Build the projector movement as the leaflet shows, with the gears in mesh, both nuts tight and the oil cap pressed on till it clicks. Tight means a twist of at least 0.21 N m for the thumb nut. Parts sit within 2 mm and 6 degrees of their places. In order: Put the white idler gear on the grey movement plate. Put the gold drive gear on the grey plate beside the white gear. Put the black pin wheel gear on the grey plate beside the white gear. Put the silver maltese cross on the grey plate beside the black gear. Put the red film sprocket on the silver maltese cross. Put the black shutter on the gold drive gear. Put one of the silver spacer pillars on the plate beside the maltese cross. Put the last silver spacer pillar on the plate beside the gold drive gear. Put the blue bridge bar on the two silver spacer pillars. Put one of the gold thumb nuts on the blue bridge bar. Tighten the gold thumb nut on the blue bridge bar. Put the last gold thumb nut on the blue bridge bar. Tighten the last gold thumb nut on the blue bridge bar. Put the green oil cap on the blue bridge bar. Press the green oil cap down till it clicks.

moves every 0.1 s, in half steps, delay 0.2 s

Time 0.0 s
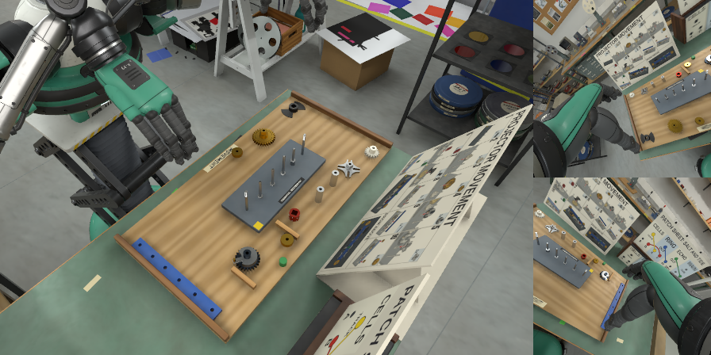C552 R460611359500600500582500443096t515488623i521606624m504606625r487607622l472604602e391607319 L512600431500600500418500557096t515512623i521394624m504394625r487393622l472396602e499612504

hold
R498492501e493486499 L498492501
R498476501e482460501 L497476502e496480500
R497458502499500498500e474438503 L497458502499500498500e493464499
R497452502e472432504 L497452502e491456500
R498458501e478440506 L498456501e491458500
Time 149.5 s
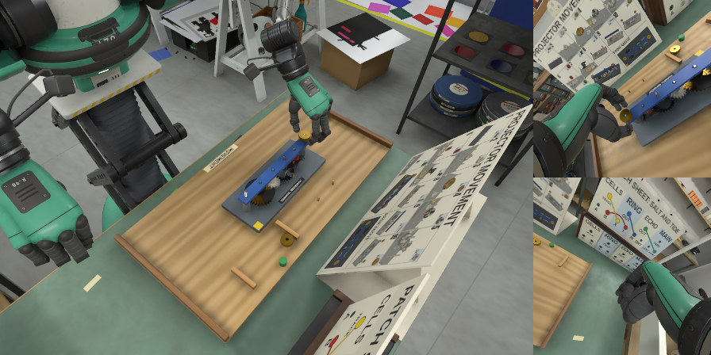C552 R440615311500600500571500430000t521544580i517548624m506544575r490540566l478538559e342595338 L524656404500600499423500563034t515478625i523429626m506428625r490460566l479461560e511589505

L500498497502386499500
L500500500503386500500e497502389
L498500501503386500500
L497500500503386500500e482492403
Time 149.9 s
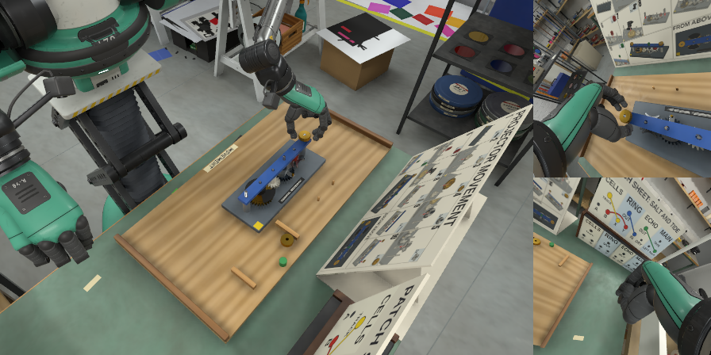C552 R440615311500600500571500430000t521544580i517548624m506544575r490540566l478538559e342596338 L524656404500600498401500487034t515478625i523429626m506428625r490460566l479461560e513590486

L496500501504388502500e474470405
L497496500503390500500e467456413
L499496498501404502500e472472435
L500496500500426500500e483492460
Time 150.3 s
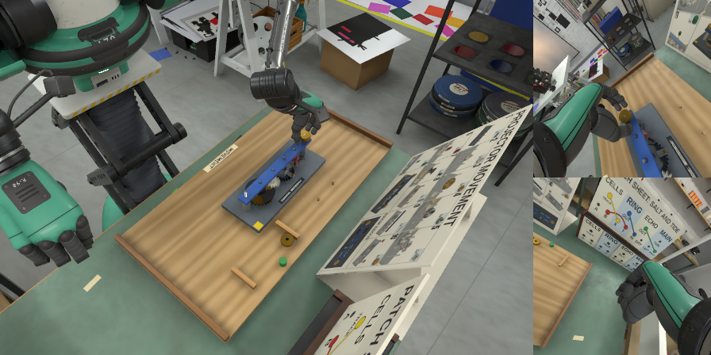C552 R440615311500600500571500430000t521544580i517548624m506544575r490540566l478538559e342595338 L524656404501600500442500419034t515478625i523429626m506428625r490460566l479461560e510587467

L498500501501458502500
L500498500
hold
hold
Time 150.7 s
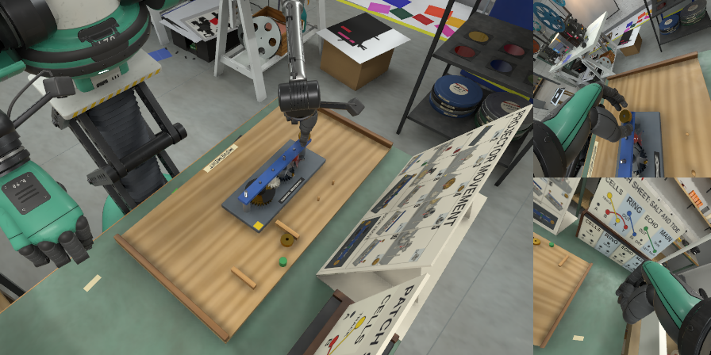C552 R440615311500600500571500430000t521544580i517548624m506544575r490540566l478538559e342596338 L524656404501600501483501401034t515478625i523429626m506428625r490460566l479461560e506584457

Lt500497500i500504500m500502500
Lt500494500i500506500m500504500
Li500506500m500504500
Lt500495500i500506500m500505500
Lt500500499i500506500m500504501
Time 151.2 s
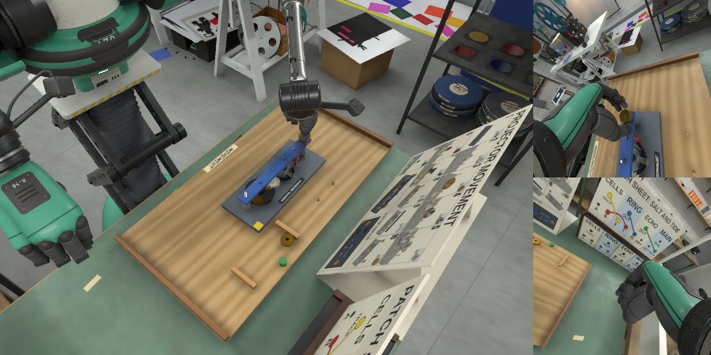C552 R439615311500600500571500430000t521544580i517548624m506544575r490540566l478538559e342596338 L524656404500600501483501402029t515476625i523432626m506430625r490460566l479461560e506585457

Li500502499m500504500
L498500501500502500500i500501499m500505500
L500500500500514500500m500506499e499490506
L500498500500534500500t500495499i500504499m500502499
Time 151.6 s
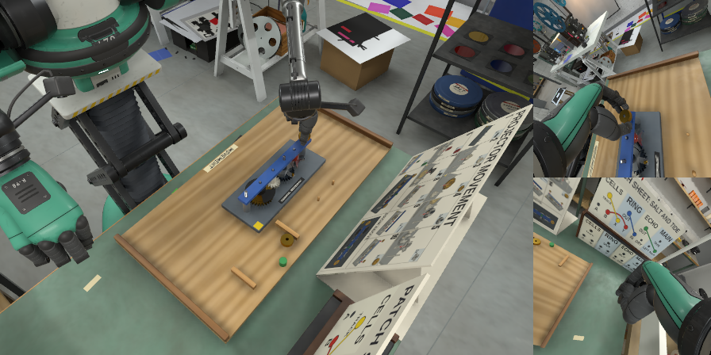C552 R440615311500600500571500430000t521544580i517548624m506544575r490540566l478538559e342596338 L524656404500600501483501402024t515475624i524436626m506435626r490460566l479461560e506585457

L499498498499566498500t501483496i499510497m500507496r500500497l500499498
L500498500500592500500t502477493i498513496m500509495l501500497e507466543
L500498500500606500500t502476493i498513496m499511495r500500497
L500498500500608500500t502474491i497515495m499512495r500500497l501500497
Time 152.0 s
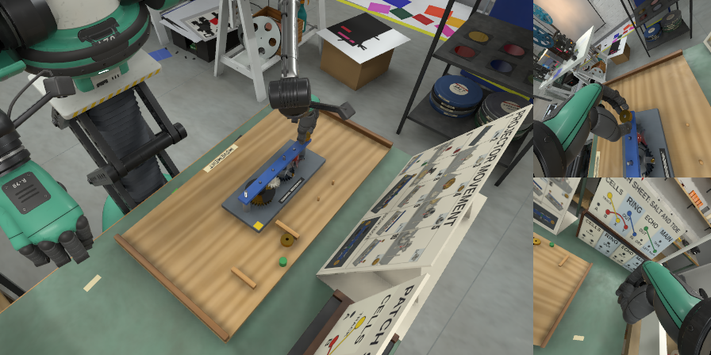C552 R440615311500600500571500430000t521544580i517548624m506544575r490540566l478538559e342596338 L524656404501600500458501409020t515473624i524437625m506437625r490460566l479461559e506582460

L500498500500608500500t503471489i497516494m499514494r500500497e514480579
L500500500500608500500r500500497l500500498e517502593
L500498500500608500500t502472489r500500497l500500498
L498498501500608500500l500500498e512534612
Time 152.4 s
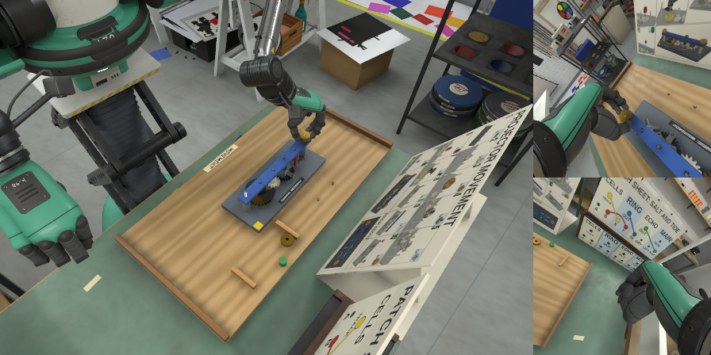C552 R439615311500600500571500430000t521544580i517548624m506544575r490540566l478538559e342595339 L524656404501600500406501465018t516472624i524438625m505438625r490460562l479461555e509576473

L498498501500608500500r500499497l500499498
L498498501498608501500
L498498501498602501500
L498500501500594500500r499499499l500499499
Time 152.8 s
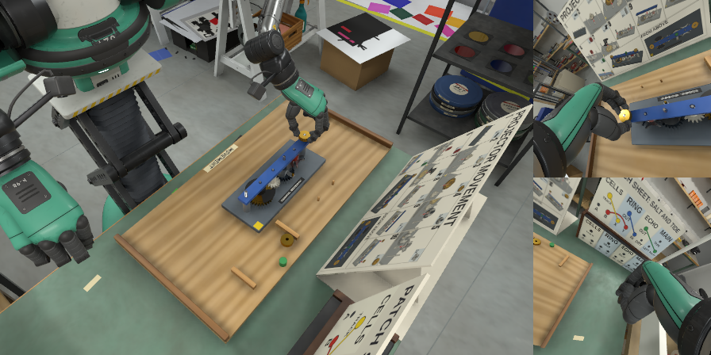C552 R440615311500600500571500430000t521544580i517548624m506544575r490540566l478538559e342595338 L524656404501600500409500542018t516471624i524437625m505438625r491460559l479460553e511582495

L498500501501586502500e491504533
L498500501500580503500
L498498501500576503500t501473489r500499499l500499499
L500498503500574503500
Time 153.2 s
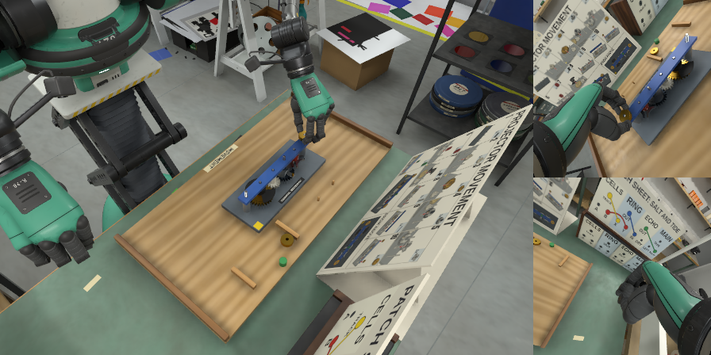C552 R440615311500600500571500430000t521544580i517548624m506544575r490540566l478538559e342596338 L524656403501600501457500590018t516471624i524437625m505438625r490459557l479459552e509585507

L501500502500576500500
L500500500500580500500
L500500500501590502500
L501500502501602502500
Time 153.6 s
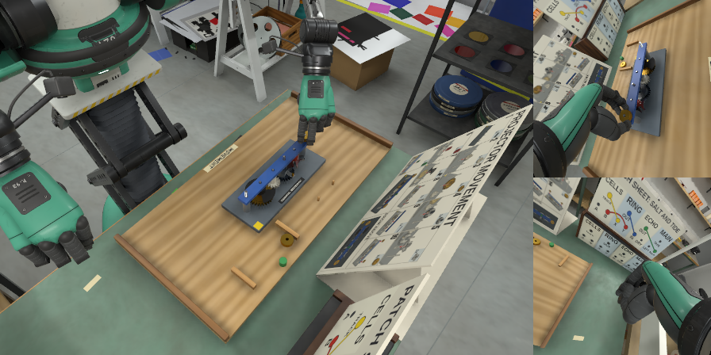C552 R440615311500600500571500430000t521544580i517548624m506544575r490540566l478538559e342596338 L524656403501600500511500599018t515471624i524437625m505438625r490458556l478458551e510588507

L500500500501608502500e512512410
L498498501501610502500
L498498501501610502500
L500498500501610502500e490506387
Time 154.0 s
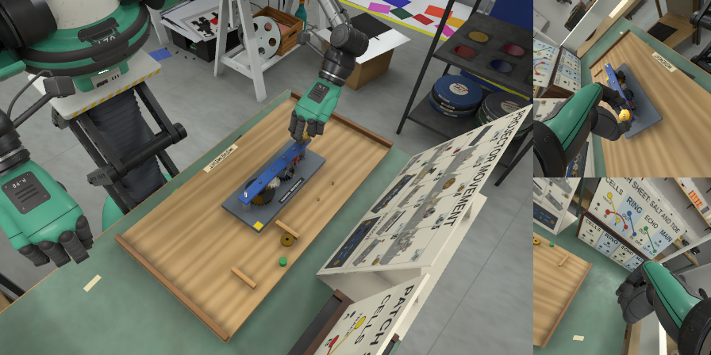C552 R440615311500600500571500430000t521544580i517548624m506544575r490540566l478538559e342596338 L524656403501600500572500569018t515471624i524437625m505438625r490458556l478458551e513592493

L500498500503610500500
L500498500503610497500
L498500501503610497500e473498414
L498498501502606499500
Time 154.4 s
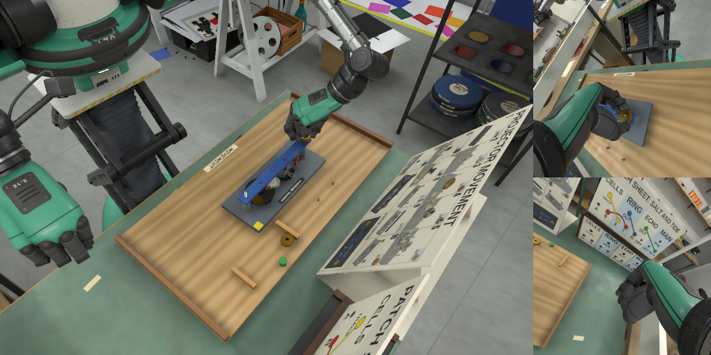C552 R440615311500600500571500430000t521544580i517548624m506544575r490540566l478538559e342595338 L524656403500600499600500497018t515471623i524437625m505438625r490458556l478458551e511594471

L500498500502590499500
L500498500503570497500
L500498500503540497500
hold
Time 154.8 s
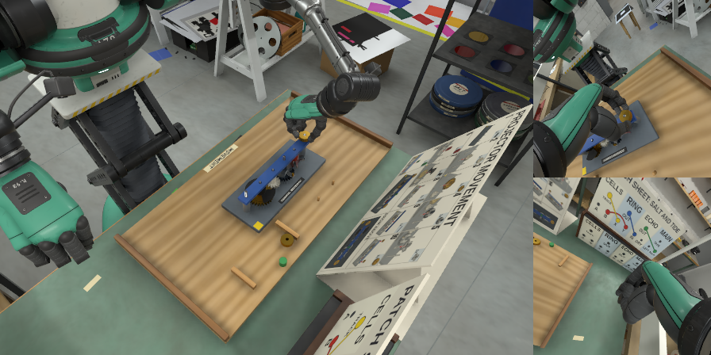C552 R440615311500600500571500430000t521544580i517548624m506544575r490540566l478538559e342595338 L524656403499600499572500430018t515471624i524438625m505438625r490458556l478458551e507594457

hold
L500500500500496500500t501477492i498513495m500511495r500499500
L500500500500490500500t500491498i499505499m500504499e498492501
L500500500500484500500t500501500i500499500m500499500r500501500e500496503
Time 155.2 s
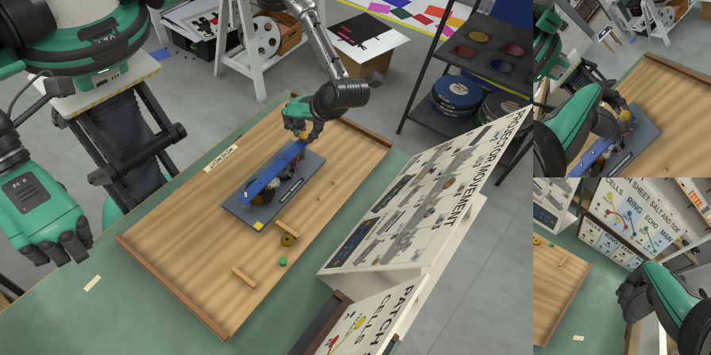C552 R440615311500600500571500430000t521544580i517548624m506544575r490540566l478538559e342595338 L524656404500600501559500419018t515471623i524438625m505438625r490458556l478458551e506594455

L500500500500478500500t500501500r500501500
L500500500500464500500t501501500i500498500m500499500
L500500500499448498500t501502500i500498500m500498500
L500500500499422498500t501504500i500495500m500494500r500500501l500500501e517504540
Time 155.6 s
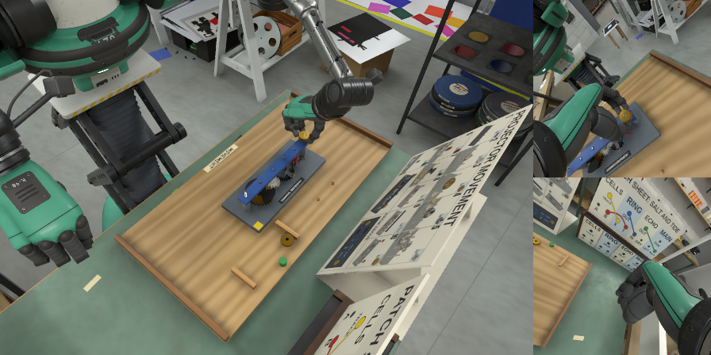C552 R439615311500600500571500430000t521544580i517548624m506544575r490540566l478538559e342595338 L524656404500600501567501426022t514473624i524436625m505436625r490458556l478458551e506593456

L501500502500400500500t501506500i499493500m501493500r500500503l500502504
L501498504498390501500t500503500i499495500r500501503l500501503e529498585
L500498503498388501500r500501507l501502505
L500498503497386500500r500501505l500500503
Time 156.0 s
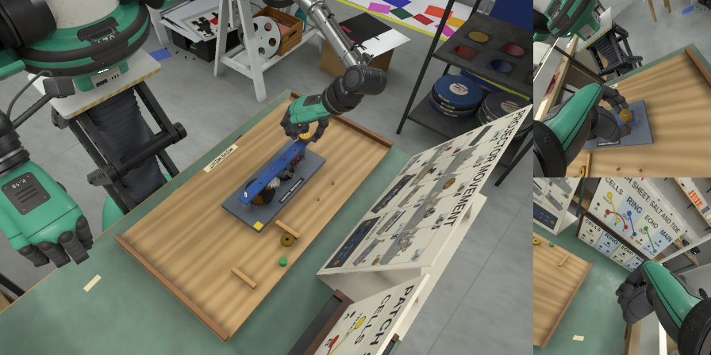C552 R439615311500600500571500430000t521544580i517548624m506544575r490540566l478538559e342595338 L524656403501600501595500470031t515477624i524431625m505431625r490459557l478459552e509595464

L500498500497386500500m501500500r500500504l500500503e508490620
L498498501497386500500r500500502l500500502
L498498501498388501500r500500502
L498498501497394500500e487484588
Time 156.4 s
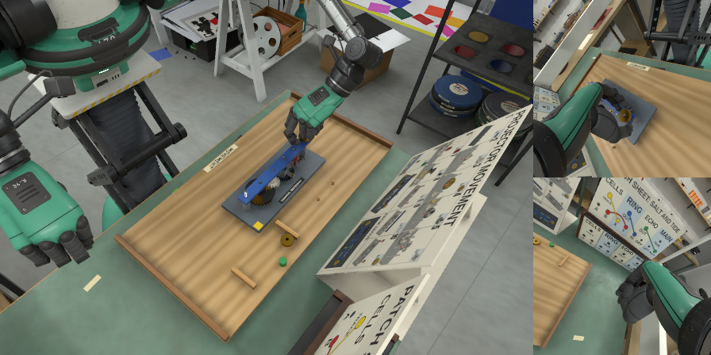C552 R440615311500600500571500430000t521544580i517548624m506544575r490540566l478538559e342596338 L524656403501600501587499549035t515478624i523429625m506428625r490460564l478460557e513593486

L500498500497402500500l501500501
L497498500497410500500
Re500498500 L497500500499418498500e488474533
L497500500499424498500l500501501e494482518
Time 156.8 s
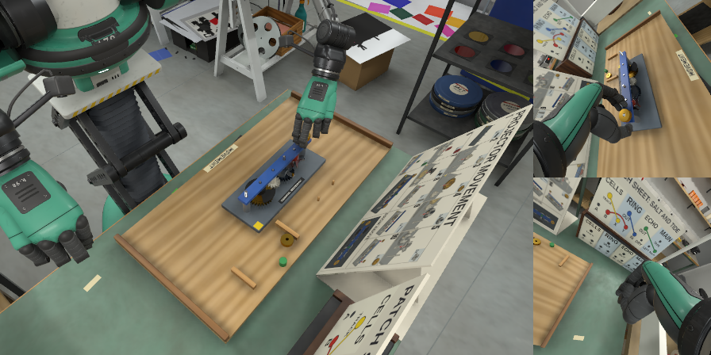C552 R440615311500600500571500430000t521544580i517548624m506544575r490540566l478538559e342595338 L524656404500600501529499596034t515478624i523429625m507429625r490460565l478460558e511590504

Re500498500 L497498500499424498500e497506513
Re500500500 L498500501500420500500e501520502
L502498499499414498500
L502498499499404498500
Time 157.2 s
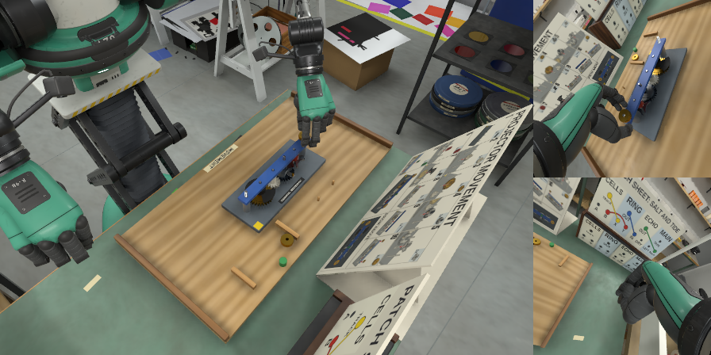C552 R439615311500600500571500430000t521544580i517548624m506544575r490540566l478538559e342595338 L524656404500600500472500596034t515478624i523429625m507429625r490460566l479461560e509588509

L499500498502394499500
L499500498502388499500e515488408
L500498497502386499500
L500500500502386499500e503492391
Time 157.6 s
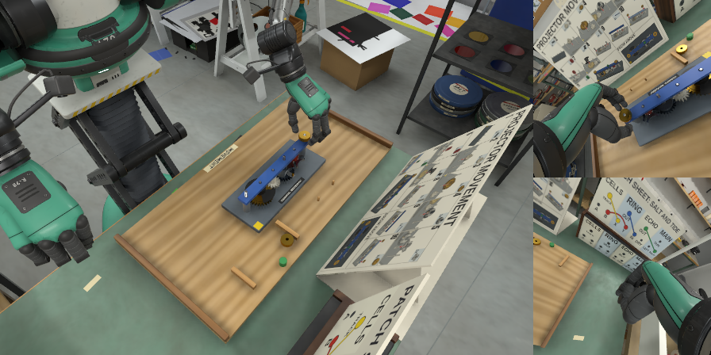C552 R440615311500600500571500430000t521544580i517548624m506544575r490540566l478538559e342595338 L524656404499600499418500557034t515478624i523429625m507429625r490460566l479461560e511589502

L498500501502386499500
L498500501503386500500e490506397
L498500501504386502500e484504402
L497500500504386502500e476486408
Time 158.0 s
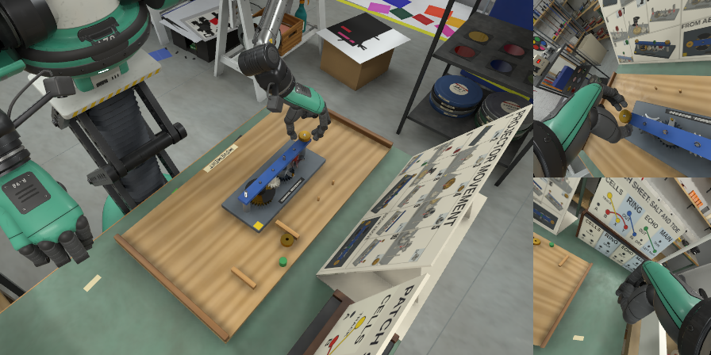C552 R440615311500600500571500430000t521544580i517548624m506544575r490540566l478538559e342595338 L524656404501600498402500478034t515478624i523429625m507429625r490460566l479461560e512588481

L497500500503390500500e470468416
L497496500503404500500e471470436
L498496501501422502500e479486455
L498496501501454502500
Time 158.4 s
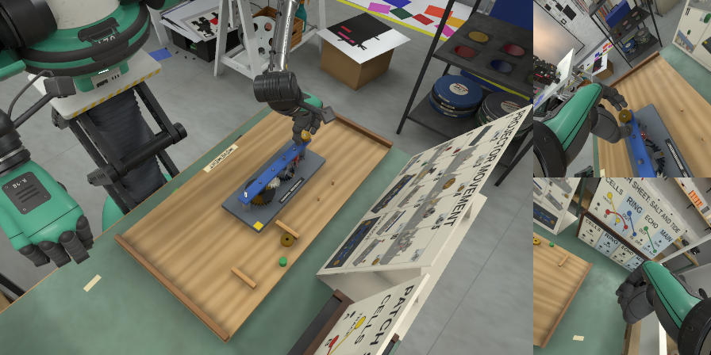C552 R440615311500600500571500430000t521544580i517548624m506544575r490540566l478538559e342595338 L524656404501600500448500414034t515478624i523429625m507429625r490460566l479461560e508585463

hold
L500498500498498501500
hold
hold
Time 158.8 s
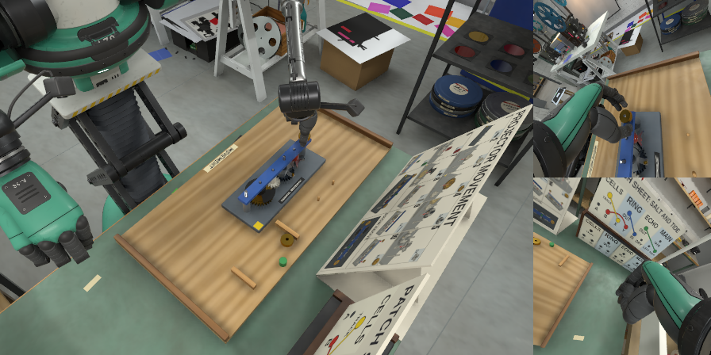C552 R440615311500600500571500430000t521544580i517548624m506544575r490540566l478538559e342595338 L524656404501600501483501401034t515478624i523429625m507429625r490460566l479461560e505584457

Lt500499501i500502500m500503500
Lt500496501i500505500m500505500
Lt500496500i500505500m500505500
Lt500494500i500505500m500505500
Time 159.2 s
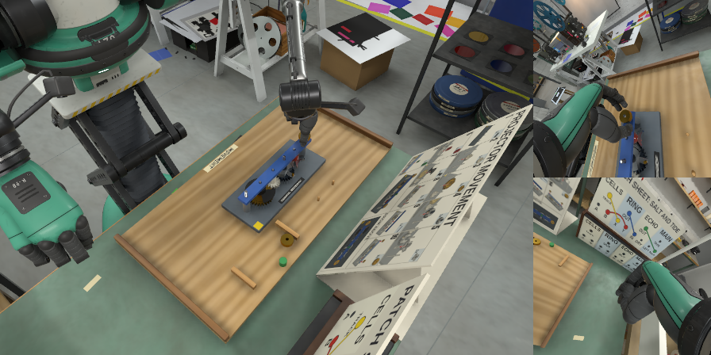C552 R439615311500600500571500430000t521544580i517548624m506544575r490540566l478538559e342595338 L524656404500600500483500401033t515478624i523430625m507430625r490460566l479461560e505584457

Lt500495500i500505500m500505500
Lt499500500i500505500m500505500
L500500500500502500500t500498500i500501500m500501500
L499500498500514500500t501487496i499505498m499506497r500500499l500500499
